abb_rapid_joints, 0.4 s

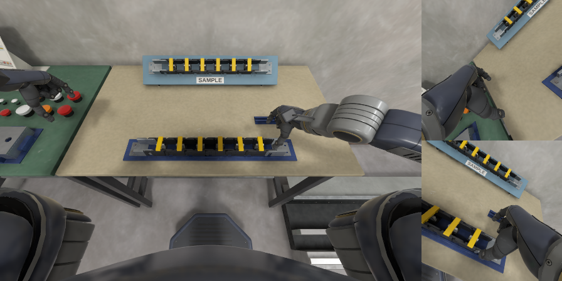R joints 79 101 -93 132 68 -51 67, 394 -197 951, -1 20 -98, 100 3 0, 55, tips 15 -1 124, 15 94 125, 7 43 74, -10 40 65, -22 39 59. L joints 86 75 -54 97 82 -90 -6, 432 438 1033, 0 0 -100, -99 17 0, 55, tips 15 1 124, 14 -94 125, 6 -44 74, -10 -40 66, -21 -39 59. Torso joints 525. Base. Head 0 58. Camera 101 1 1372, 53 0 -85, 0 -100 0
T_ROB_R: MoveAbsJ [79.1,101.2,-93.2,132.3,67.9,-50.8,66.8], vmax, fine, tool0;
T_ROB_R: g_MoveTo 54.7;
T_ROB_R: Set_thumb [15.1,-0.9,124.3];
T_ROB_R: Set_index [15.0,94.5,125.4];
T_ROB_R: Set_middle [6.6,43.2,73.9];
T_ROB_R: Set_ring [-9.7,39.6,64.6];
T_ROB_R: Set_little [-21.7,39.0,58.9];
T_ROB_L: MoveAbsJ [86.0,75.4,-54.0,97.0,81.5,-89.9,-6.4], vmax, fine, tool0;
T_ROB_L: g_MoveTo 54.7;
T_ROB_L: Set_thumb [15.2,0.7,124.4];
T_ROB_L: Set_index [14.4,-94.3,125.1];
T_ROB_L: Set_middle [6.2,-43.7,74.3];
T_ROB_L: Set_ring [-9.7,-39.8,66.3];
T_ROB_L: Set_little [-21.3,-38.6,59.2];
Set_torso [524.9];
Set_base [0.0,0.0,0.0];
Set_head [0.1,58.0];

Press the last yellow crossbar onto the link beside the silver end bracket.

T_ROB_R: MoveAbsJ [85.9,102.4,-79.2,121.2,88.9,-59.0,34.0], vmax, fine, tool0;
T_ROB_R: g_MoveTo 54.9;
T_ROB_R: Set_thumb [15.6,-0.9,124.3];
T_ROB_R: Set_index [15.4,94.4,125.3];
T_ROB_R: Set_middle [6.6,43.1,74.0];
T_ROB_R: Set_ring [-9.7,40.0,65.4];
T_ROB_R: Set_little [-20.7,39.0,59.9];
T_ROB_L: MoveAbsJ [86.0,75.4,-54.0,96.9,81.5,-89.8,-6.4], vmax, fine, tool0;
T_ROB_L: g_MoveTo 55.0;
T_ROB_L: Set_thumb [14.6,1.1,124.3];
T_ROB_L: Set_index [14.5,-94.5,125.1];
T_ROB_L: Set_middle [6.2,-43.7,74.4];
T_ROB_L: Set_ring [-9.8,-40.0,65.5];
T_ROB_L: Set_little [-21.1,-38.7,59.3];
Set_head [-0.1,57.9];
